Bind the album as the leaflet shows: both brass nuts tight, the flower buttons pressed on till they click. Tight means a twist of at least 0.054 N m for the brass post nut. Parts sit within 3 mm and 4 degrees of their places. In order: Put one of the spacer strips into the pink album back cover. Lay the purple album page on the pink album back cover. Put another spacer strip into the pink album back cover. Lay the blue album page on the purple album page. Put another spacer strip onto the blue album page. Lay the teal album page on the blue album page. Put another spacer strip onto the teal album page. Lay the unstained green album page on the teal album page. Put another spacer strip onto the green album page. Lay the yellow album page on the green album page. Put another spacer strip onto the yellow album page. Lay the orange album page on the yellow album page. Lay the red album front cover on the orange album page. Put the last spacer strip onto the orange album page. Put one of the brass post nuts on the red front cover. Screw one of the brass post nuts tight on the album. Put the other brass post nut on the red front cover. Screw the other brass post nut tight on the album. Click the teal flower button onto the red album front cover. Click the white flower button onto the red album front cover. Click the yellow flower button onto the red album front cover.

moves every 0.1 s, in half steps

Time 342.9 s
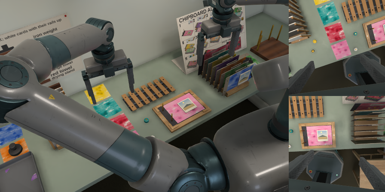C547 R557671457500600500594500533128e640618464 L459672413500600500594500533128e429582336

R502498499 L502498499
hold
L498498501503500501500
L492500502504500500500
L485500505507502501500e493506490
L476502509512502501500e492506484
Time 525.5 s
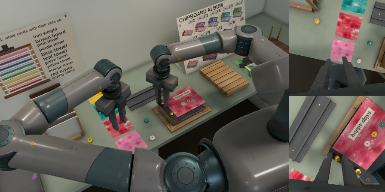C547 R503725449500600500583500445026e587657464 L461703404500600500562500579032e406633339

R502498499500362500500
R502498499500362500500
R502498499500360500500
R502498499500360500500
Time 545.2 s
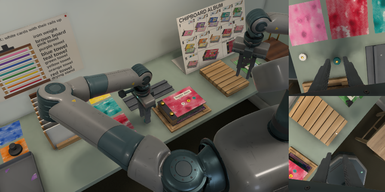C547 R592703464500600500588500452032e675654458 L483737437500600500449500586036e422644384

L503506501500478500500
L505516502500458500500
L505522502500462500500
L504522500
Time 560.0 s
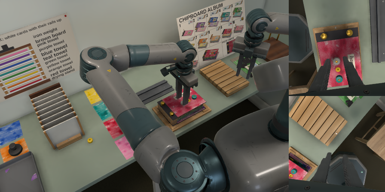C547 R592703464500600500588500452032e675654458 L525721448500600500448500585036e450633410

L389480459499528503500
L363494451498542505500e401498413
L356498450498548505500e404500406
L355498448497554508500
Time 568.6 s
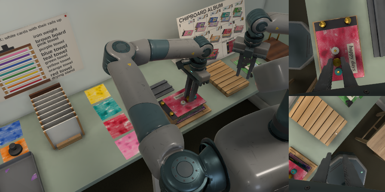C547 R592703464500600500588500452032e675653458 L533724453487599492449500586022e468636421

L497512497
L497512497
L499512498
L501510497
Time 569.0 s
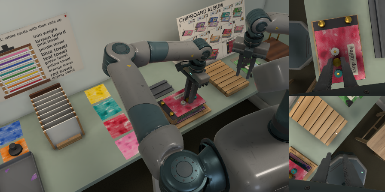C547 R592703464500600500588500452032e675653458 L533726452487599492449500586022e468638421

L501508497
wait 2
L499502498
L499498498
hold
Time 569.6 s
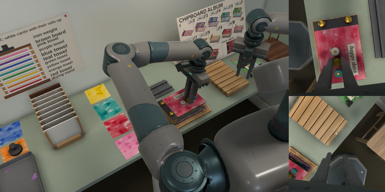C547 R592703464500600500588500452032e675653458 L533726452487599492449500586022e468638421

L499498498500500500518
hold
hold
hold
L499496498
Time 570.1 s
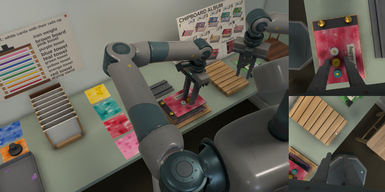C547 R592703464500600500588500452032e675653458 L533726453487599492449500586040e468638421

L499484498
L498466496502500499540
L494442492502500499540
L483426482500500500540
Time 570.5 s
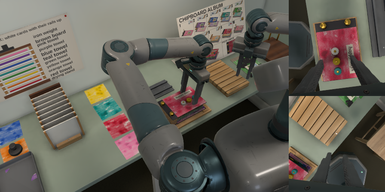C547 R592703464500600500588500452032e675653458 L532720452487599493449499586085e467635420

L453428455500500500514
L423438428e418454445
L400450407
L395454401
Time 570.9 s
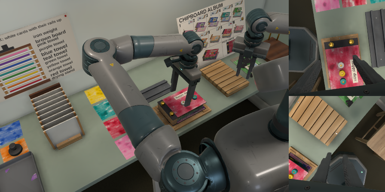C547 R592703464500600500588500452032e675653458 L522710442487599494449499586090e455627412

L394456399
L396456403
L410460414e415480411
L425468429e434484424
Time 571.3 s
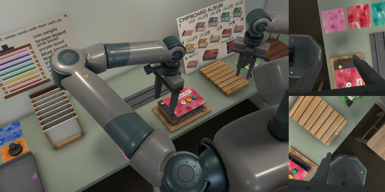C547 R592703464500600500588500452032e675653458 L503702424487599494449499586090e437622395

L454480453
hold
L494498492
hold
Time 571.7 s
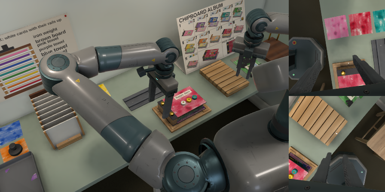C547 R592703464500600500588500452032e675653458 L498700420487599493449499586090e431621389

hold
hold
hold
hold
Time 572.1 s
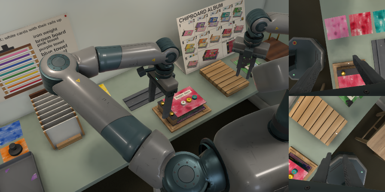C547 R592703464500600500588500452032e675653458 L498701420487599493449499586090e431621389

hold
hold
hold
hold
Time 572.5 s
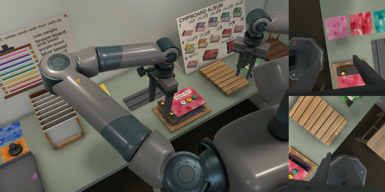C547 R592703464500600500588500452032e675653458 L498701420487599493449499586090e431621389

done
